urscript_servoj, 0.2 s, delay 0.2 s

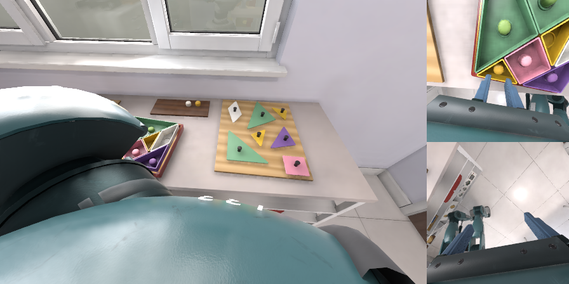R joints 48 91 -18 125 -71 114 -142, 287 -385 310, 0 0 -100, 0 -100 0, 110. L joints 77 136 -104 121 -94 65 -168, 100 551 85, 0 0 -100, 47 -88 0, 30. Torso joints 341. Base. Head 40 50. Camera 88 49 525, 49 41 -77, 64 -77 0
servoj([0.8378, 1.5929, -0.3134, 2.1816, -1.2377, 1.9841, -2.4727]) # right
rq_move(0) # right
servoj([1.3433, 2.3791, -1.8157, 2.1108, -1.6402, 1.1430, -2.9268]) # left
rq_move(185) # left
set_torso([0.341])
set_base([0.000, 0.000, 0.0000])
set_head([0.6972, 0.8724])

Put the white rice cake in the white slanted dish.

servoj([0.8262, 1.5942, -0.3043, 2.1814, -1.2383, 1.9818, -2.4739]) # right
servoj([1.3707, 2.3200, -1.8059, 2.0980, -1.6540, 1.1655, -2.8651]) # left
